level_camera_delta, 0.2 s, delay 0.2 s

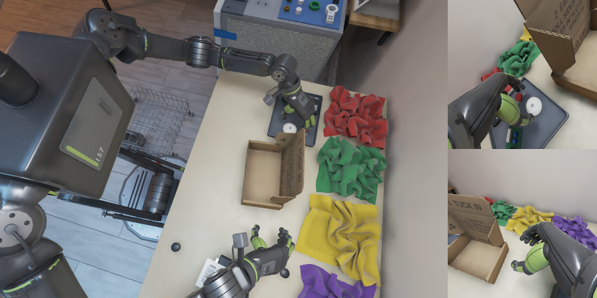R 113 663 25, 9 79 61, 99 1 -15, 51, tips 16 14 125, 21 79 125, 4 80 125, -12 80 122, -27 82 110. L 242 745 397, 0 100 -1, -80 0 59, 62, tips 15 -9 124, 24 -86 125, 6 -86 125, -10 -40 66, -21 -39 60. Base. Camera 1615, -1 93 37, 100 1 0

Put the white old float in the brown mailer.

R499499501500500500501t500500500i500500500m500499500r500501500l500500500 L500509501500500499501t500501500i500500500m500501500r500500500l500500500 B500500500
